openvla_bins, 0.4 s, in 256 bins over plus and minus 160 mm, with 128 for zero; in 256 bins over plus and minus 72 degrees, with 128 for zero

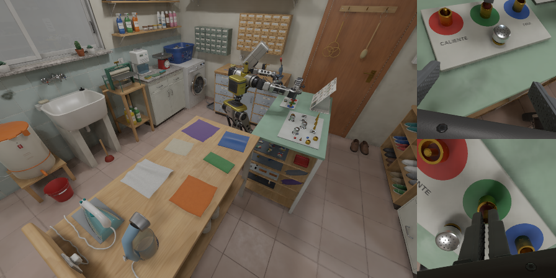R 972 -460 1985, 0 78 63, 52 54 -67, 7. L 867 -598 2104, 33 93 -15, -90 27 -34, 110. Base. Camera 1797, 1 -78 -63

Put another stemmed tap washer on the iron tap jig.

128 134 134 128 128 128 10 128 128 128 128 128 128 255 128 128 128
